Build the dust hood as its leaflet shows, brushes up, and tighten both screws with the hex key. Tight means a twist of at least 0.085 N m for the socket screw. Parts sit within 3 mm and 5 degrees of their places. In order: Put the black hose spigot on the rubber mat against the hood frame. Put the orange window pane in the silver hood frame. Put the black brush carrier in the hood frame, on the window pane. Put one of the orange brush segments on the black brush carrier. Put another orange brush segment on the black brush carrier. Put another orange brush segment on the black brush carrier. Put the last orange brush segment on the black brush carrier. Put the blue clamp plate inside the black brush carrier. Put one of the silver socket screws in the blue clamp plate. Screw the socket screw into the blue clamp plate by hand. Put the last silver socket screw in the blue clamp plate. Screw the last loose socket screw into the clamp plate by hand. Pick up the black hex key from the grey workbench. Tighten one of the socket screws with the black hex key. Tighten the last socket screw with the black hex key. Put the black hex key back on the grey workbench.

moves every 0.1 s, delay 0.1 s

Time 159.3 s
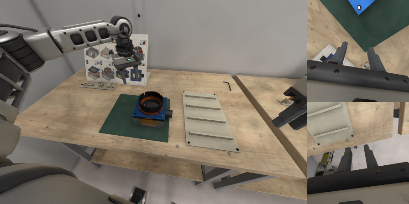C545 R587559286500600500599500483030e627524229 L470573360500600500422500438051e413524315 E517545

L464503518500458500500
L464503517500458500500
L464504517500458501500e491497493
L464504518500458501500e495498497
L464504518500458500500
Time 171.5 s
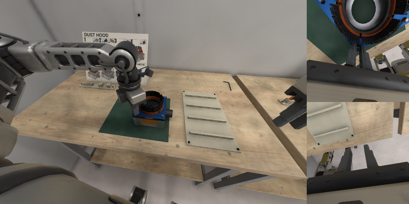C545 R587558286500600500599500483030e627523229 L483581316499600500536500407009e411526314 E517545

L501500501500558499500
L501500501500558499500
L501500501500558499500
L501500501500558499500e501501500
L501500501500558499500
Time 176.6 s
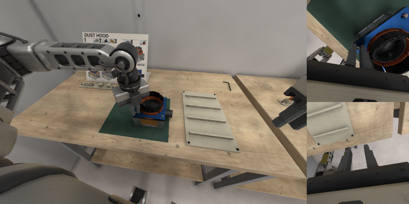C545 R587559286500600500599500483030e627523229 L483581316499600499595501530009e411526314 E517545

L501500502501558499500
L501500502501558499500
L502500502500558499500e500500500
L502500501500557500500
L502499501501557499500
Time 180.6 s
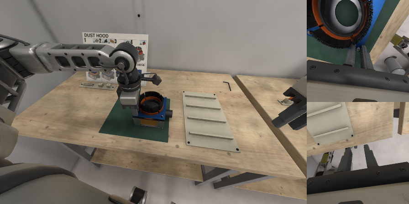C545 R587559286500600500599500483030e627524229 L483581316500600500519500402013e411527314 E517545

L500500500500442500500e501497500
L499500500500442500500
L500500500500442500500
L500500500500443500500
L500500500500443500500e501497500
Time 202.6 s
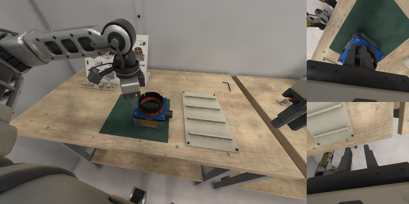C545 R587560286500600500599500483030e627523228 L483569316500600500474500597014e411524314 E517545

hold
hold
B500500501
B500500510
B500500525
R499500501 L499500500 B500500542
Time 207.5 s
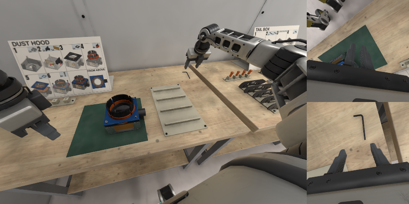C545 R563577408499590544600497507060e588532317 L432566285500600500418500558014e378522238 E478545

R509522526506503502500
R504515513503502501500
hold
hold
R500500500
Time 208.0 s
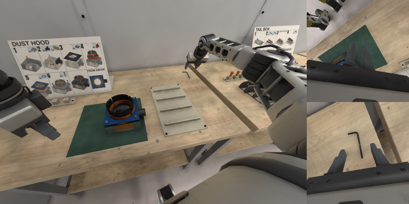C545 R566584418499587550600500502060e583535320 L432566285500600500418500558014e378522238 E478545

R501503500500500500460
R502513499500501500460
R502524499500501500473
R502529499
R500527499
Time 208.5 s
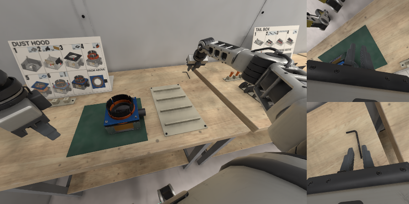C545 R567591417500587550600500501016e583539319 L432566285500600500418500558014e378522238 E478545

R499521499
R499515499
R500507500
hold
R500500500
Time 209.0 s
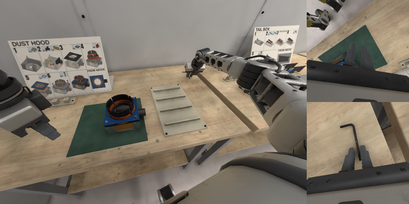C545 R567600417500587550600499501016e582542319 L432566285500600500418500558014e378522238 E478545

R500500500500500500484
R500500500
hold
hold
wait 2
R499485499500499501500
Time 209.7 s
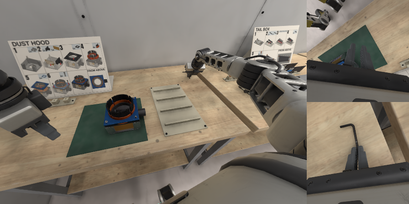C545 R567600417500587550600499501005e582542319 L432566285500600500418500558014e378522238 E478545

R496472495499497502500e510485498 L503499502500499499526
R487470480495491505500 L516493512498492495500
R477477464491483508500 L531487524496485490500
R471483455490478511500 L539485530494482488500
R468485452491476513500 L540484531494482488500
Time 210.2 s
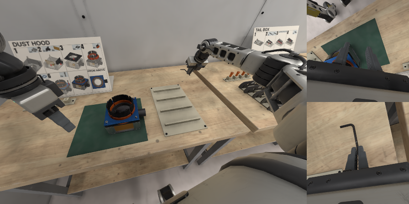C545 R558587403480590539597512523005e593536314 L443562293513599495410513541040e383521248 E478545

R468485451493475515500 L539484529493482489500e522494532
R469485452494475516500 L539484528492482489500e523493529
R469485453496476517500 L539484529491482489500
R469486453497477518500 L538484529491482489500
R469486453499477519500 L538484530490483490500
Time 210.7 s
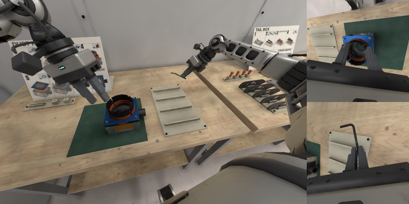C545 R543579380446582516574537556005e602536307 L463554308533594488406534509040e394519262 E478545

R468485453501478521500 L539483530489483490500
R469485453502480522500 L540483530488483490500
R470484453503481523500 L540483530488484490500
R471482453504483524500 L539484530487485491500
R471480453506484525500 L535485528487486492500
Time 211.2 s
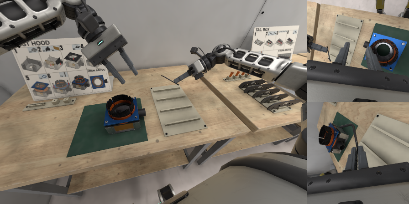C545 R526571355417555492529555579005e609538298 L485544324554582481417548471040e412518276 E478545

R471481453507486526500 L522490517493491495500
R472482454507488526500 L507496506498497498500
R472482454508490527500
R475483457507492526500e502502497
R486489474504496516500e500502499
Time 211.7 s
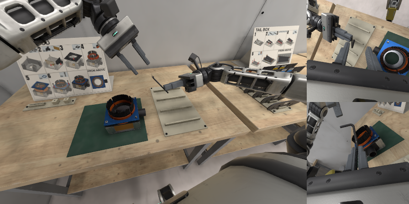C545 R510561329404513476484545588005e613540293 L492541330561577479424549457040e424518281 E478545

R496496492e500500500
Re500500500
hold
R500500500
L502502500500500500482
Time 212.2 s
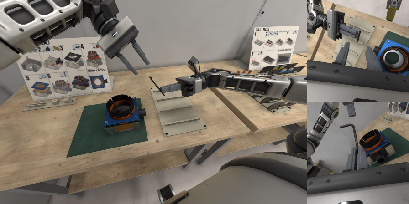C545 R508559325403504474478541588005e613540292 L492541330561577479424549458040e424518281 E478545

L509510498
L517519495e500506500
L521524493
L521525494
L517522495
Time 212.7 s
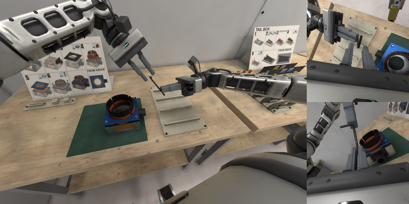C545 R508559325403505474478541588005e613540292 L501551327561577479424549458022e425522282 E478545

L513517496
L507509497500500499500
hold
hold
L500500500500500500478
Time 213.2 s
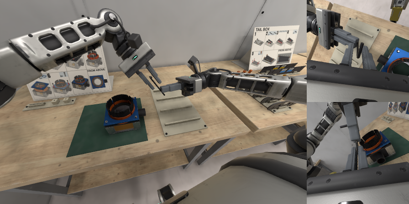C545 R508559325403505474478541588005e613540292 L504555326561576479424549458022e425524282 E478545

hold
hold
hold
R500500500500500500517
hold
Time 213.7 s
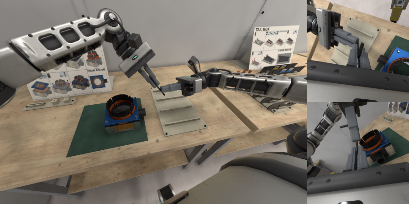C545 R508559325403504474478541588005e613540292 L504555326561576479424550458005e425524282 E478545

hold
hold
R502500500
R511500503
R522500506
R527499507
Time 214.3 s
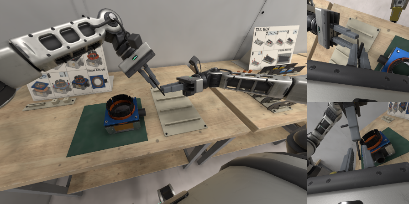C545 R511559326403505474478541588022e615538290 L504555326561576479424549458005e425524282 E478545

R526499507
R515500504
R505500502
hold
hold
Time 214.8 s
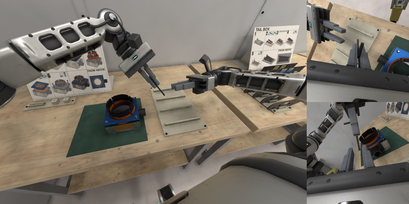C545 R520559328403505474478541588022e616536288 L504555326561576479424549458005e425524282 E478545

L492500497491486507500
L484501493481472514500
L480500490478467515500
L481500490479466515500
L481500491480465515500
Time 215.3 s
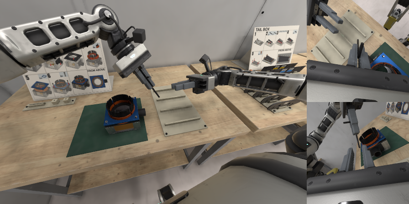C545 R520559328403505474478541588022e616536288 L497556323554582482442521421005e419517279 E478545

L482500491481464515500e489476489
L482500491482463514500
L482500491484462514500
L482501492485462514500
L481500492485462513500
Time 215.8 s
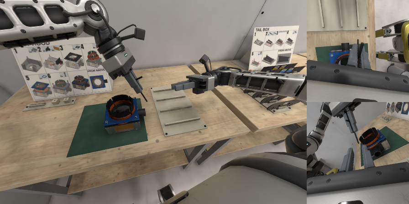C545 R520559328403505474478541588022e616536288 L488556318541590487507482402005e414506273 E478545

L481500492486461513500
L481501492488460513500e498475486
L481501492489460512500e500474485
L480500492490460511500
L480500491492459511500
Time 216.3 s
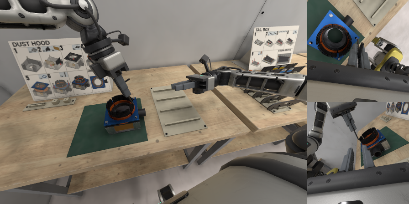C545 R520559328403504474478541588022e616536288 L477557314528596491575472441005e413493266 E478545

L481500491493459511500
L481499491494459511500
L481499491494459510500
L481499491496458509500e510476483
L481499492497458509500
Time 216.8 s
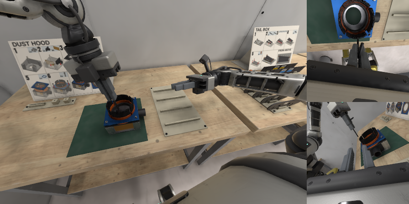C545 R520559328403504474478541588022e616536288 L466556309514599495598487515005e415481257 E478545

L481499492499458509500
L482501492500459509500e506487487
L486511494500468507500e499498496
L490520496500479504500e496505504
L495516498500489502500e496505504
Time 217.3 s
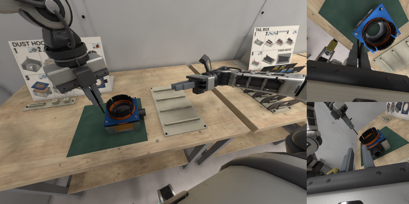C545 R520559328403505474478541588022e616536288 L457559305501600500566500575005e417476253 E478545

L498506499e498502501
hold
hold
L502506500
L504512500
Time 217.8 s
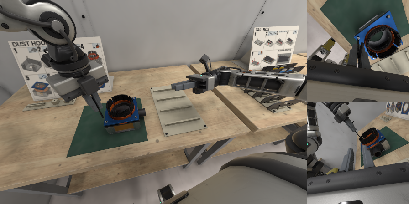C545 R520559328403505474478541588022e616536288 L456562305500600500562500579005e417477253 E478545

L503514499
L501511499
L500506499
hold
hold
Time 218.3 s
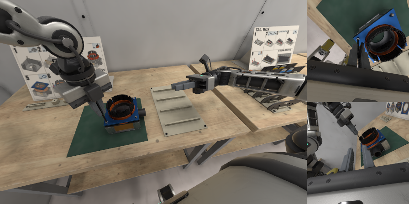C545 R520559328403505474478541588022e616536288 L457568305500600500562500579005e418478255 E478545

hold
L499500500500504500500
L499501500500511500500
L500502500500517500500
L501503500500519500500
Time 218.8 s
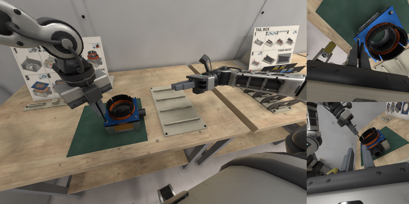C545 R520559328403505474478541588022e616536288 L457568305500600500573500569005e416480256 E478545

L501502500500518500500
L501502500500518500500
L500503500500518499500
L500502500500518499500
L499502500500519499500
